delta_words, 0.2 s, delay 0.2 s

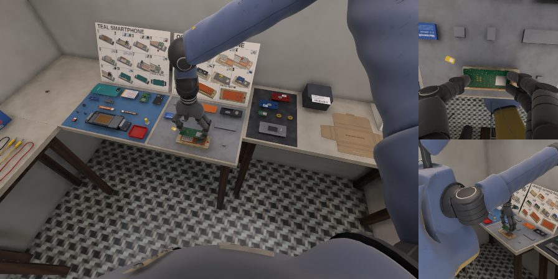R -76 668 528, 0 100 1, 97 1 -25, 76, tips 0 -50 176, 15 49 178, -15 49 178. Base. Head -4 54. Camera 1535, 0 81 58, 100 0 0

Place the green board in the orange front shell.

R right 5 down 9 near 15 tipnear 1 close 15t500507499i500495500m500495500 B500500500
